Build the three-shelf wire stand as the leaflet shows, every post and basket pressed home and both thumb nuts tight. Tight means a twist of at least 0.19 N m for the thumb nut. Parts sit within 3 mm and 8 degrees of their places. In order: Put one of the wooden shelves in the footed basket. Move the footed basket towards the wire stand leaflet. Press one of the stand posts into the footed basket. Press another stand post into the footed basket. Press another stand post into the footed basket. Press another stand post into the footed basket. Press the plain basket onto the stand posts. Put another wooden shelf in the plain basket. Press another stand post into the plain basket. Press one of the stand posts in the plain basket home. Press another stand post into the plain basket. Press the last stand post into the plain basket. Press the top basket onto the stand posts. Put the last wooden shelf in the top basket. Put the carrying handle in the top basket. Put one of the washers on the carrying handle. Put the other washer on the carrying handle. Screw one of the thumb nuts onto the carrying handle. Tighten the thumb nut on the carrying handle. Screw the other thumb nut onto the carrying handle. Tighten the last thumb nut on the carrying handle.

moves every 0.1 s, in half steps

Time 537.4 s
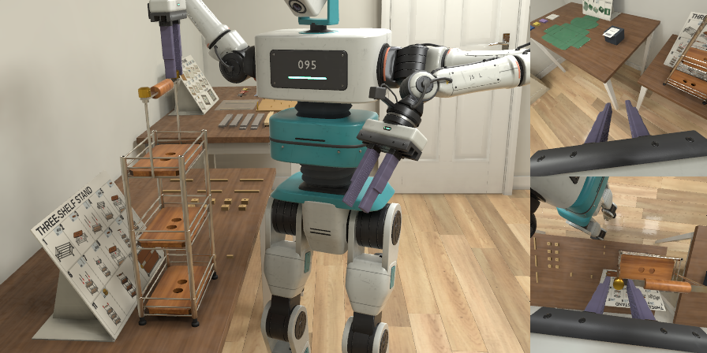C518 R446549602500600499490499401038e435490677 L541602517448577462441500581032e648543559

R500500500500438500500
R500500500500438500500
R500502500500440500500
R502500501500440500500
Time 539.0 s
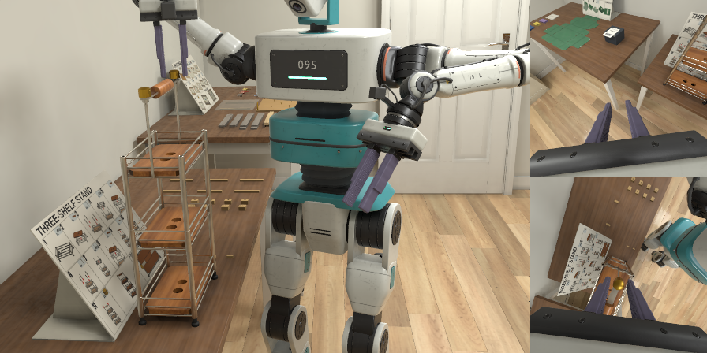C518 R446549603500600500598500519038e423501671 L541602517448577462441500581032e648543559

R500500500500438500500
R500500500500438500500
R500500500500448500500
R500500500500472500500
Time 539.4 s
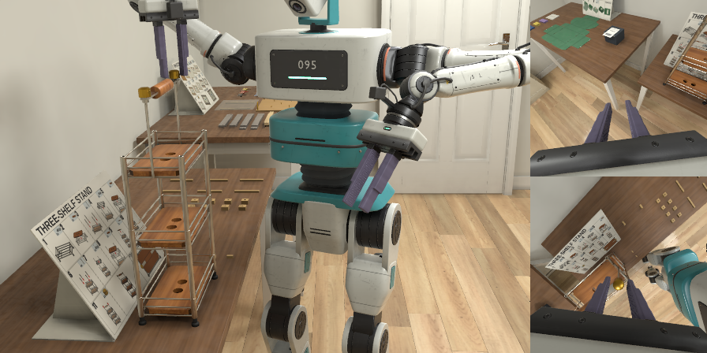C518 R446549603500600500583500556038e421503670 L541602517448577462441500581032e648543559

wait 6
R500500500500500500497
hold
hold
hold
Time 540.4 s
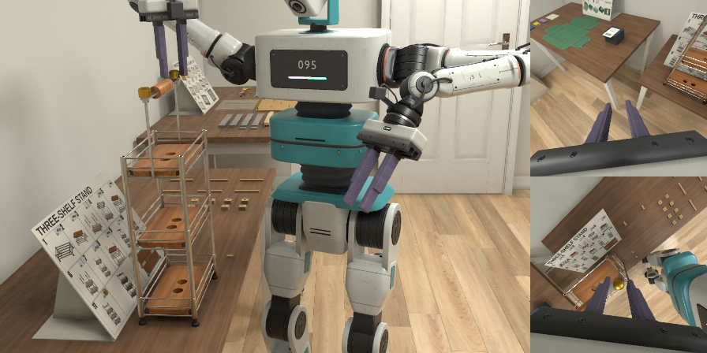C518 R446549603500600500582500557038e421503670 L541602517448577462441500581032e648543559

hold
R500500500500500500497
hold
R500500500500500500497
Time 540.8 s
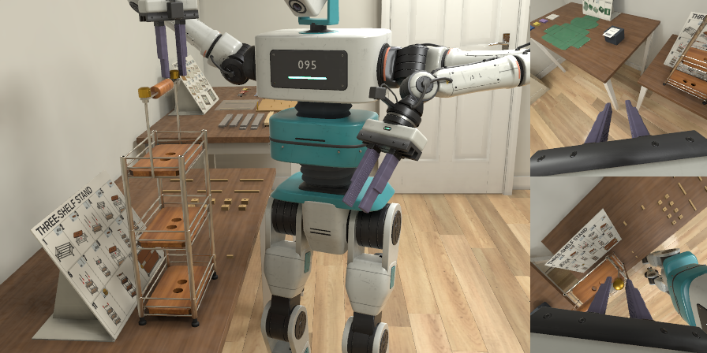C518 R446549603500600500582500557032e421503670 L541602517448577462441500581032e648543559

hold
R500500500500500500497
hold
R500500500500500500497
hold
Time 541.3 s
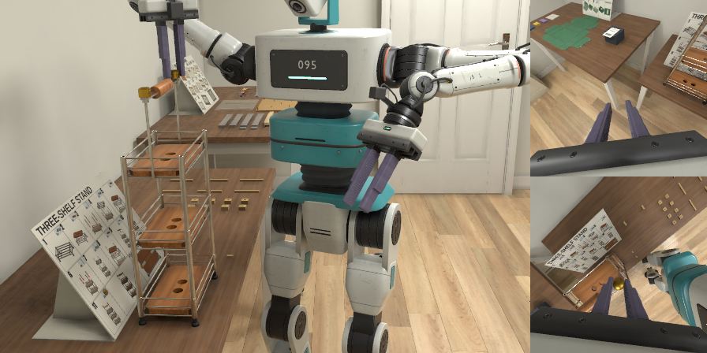C518 R446549603500600500582500557024e421503670 L541602517448577462441500581032e648543559

R500500500500500500497
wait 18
R500500500500512500500
R500500500500544500500
R500500500500568500500
